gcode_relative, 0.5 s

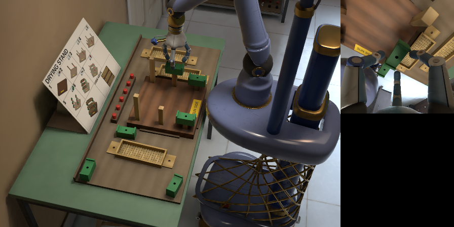R 406 -41 180, -1 7 -100, 15 -99 -7, 62, tips 0 -39 146, 34 20 146, -34 19 147. Base. Camera -87 1312 1420, 24 -63 -74, -93 -36 0

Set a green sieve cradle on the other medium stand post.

G91 G1 X-33.5 Y95.9 Z14.1 A-0.4 B-1.0 C15.6 S61.8
